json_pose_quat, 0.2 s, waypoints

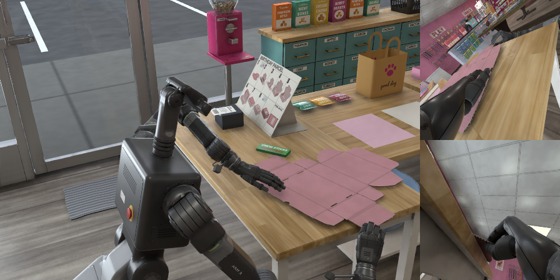R 670 -257 765, 71 70 -3, 2 3 100, 0, tips 16 41 124, 17 53 125, 4 53 125, -12 50 121, -28 51 109. L 448 88 761, 16 -13 -98, -75 63 -21, 29, tips 56 -104 74, 27 -143 96, 4 -153 102, -17 -145 97, -40 -123 85. Base. Camera -249 -1216 1738, 33 83 -45, 92 -40 -5
{"right": {"position": [0.670, -0.257, 0.765], "rotation": [0.271, 0.276, 0.664, 0.640], "gripper": 0.000, "thumb": [0.016, 0.041, 0.124], "index": [0.017, 0.053, 0.125], "middle": [0.004, 0.053, 0.125], "ring": [-0.012, 0.050, 0.121], "little": [-0.028, 0.051, 0.109]}, "left": {"position": [0.448, 0.088, 0.761], "rotation": [0.043, -0.422, 0.901, -0.094], "gripper": 0.029, "thumb": [0.056, -0.104, 0.074], "index": [0.027, -0.143, 0.096], "middle": [0.004, -0.153, 0.102], "ring": [-0.017, -0.145, 0.097], "little": [-0.040, -0.123, 0.085]}, "base": [0.000, 0.000, 0.000]}

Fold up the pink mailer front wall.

{"right": {"position": [0.651, -0.258, 0.766], "rotation": [0.269, 0.275, 0.663, 0.642], "thumb": [0.018, 0.072, 0.108], "index": [0.019, 0.037, 0.117], "middle": [0.005, 0.045, 0.120], "ring": [-0.012, 0.048, 0.120]}, "left": {"gripper": 0.030}}
